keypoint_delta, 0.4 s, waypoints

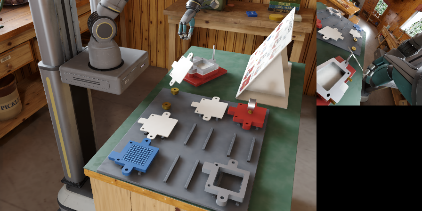R 125 499 1297, 8 99 -12, -74 -2 -67, 3, tips 14 34 101, 17 48 103, 4 52 104. Base. Camera 657, 0 55 84, 100 1 0

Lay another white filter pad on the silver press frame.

R508515516503500503496500497t498496503i500500502m500495501 B500500500
